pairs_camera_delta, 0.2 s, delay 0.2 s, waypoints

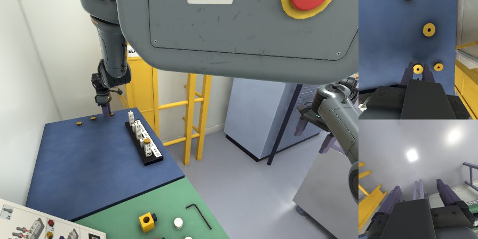R 485 79 643, -3 87 50, 27 49 -83, 94. L -421 -32 1019, -3 87 50, -6 -50 86, 26. Base. Camera 538, 3 -87 -50

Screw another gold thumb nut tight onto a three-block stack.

R: position x=+0 y=+0 z=+0 | L: position x=+0 y=-2 z=-1 rotation rx=-0.1 ry=+0.0 rz=+0.0 grip=-26 | base forward=+0 left=+1 turn_left=+0.0
